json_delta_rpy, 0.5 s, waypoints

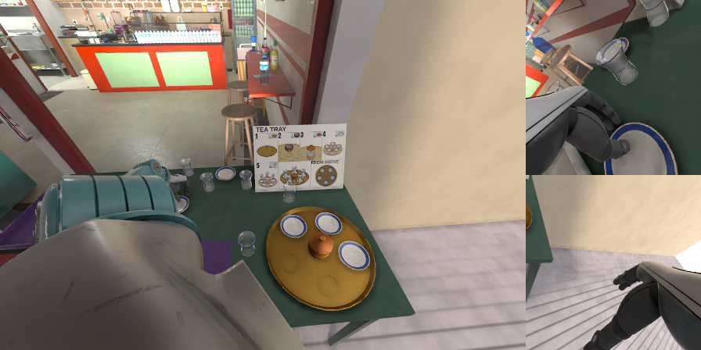R 383 -277 211, 0 0 -100, 100 0 0, 96, tips 15 -12 123, 21 106 124, 4 106 125. L 157 741 27, -11 -8 -99, -83 -54 14, 29, tips 16 -25 124, 21 -69 126, 4 -69 125. Base. Head 52 42. Camera 85 66 673, 46 59 -67, 79 -62 0

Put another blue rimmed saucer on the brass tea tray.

{"right": {"rotation": {"roll": -0.1, "pitch": -0.1, "yaw": 0.0}}, "left": {"position": {"x": 0.0, "y": 1.4, "z": -9.8}, "rotation": {"roll": 0.1, "pitch": 0.0, "yaw": 0.0}, "thumb": {"thumb_x": -0.1, "thumb_y": -1.1, "thumb_z": 0.0}, "index": {"index_x": 0.0, "index_y": 2.2, "index_z": 0.0}, "middle": {"middle_x": 0.0, "middle_y": 1.5, "middle_z": 0.0}}, "base": {"forward": -0.2, "left": -0.4, "turn_left": 0.0}, "head": {"pan": -0.5, "tilt": -0.1}}
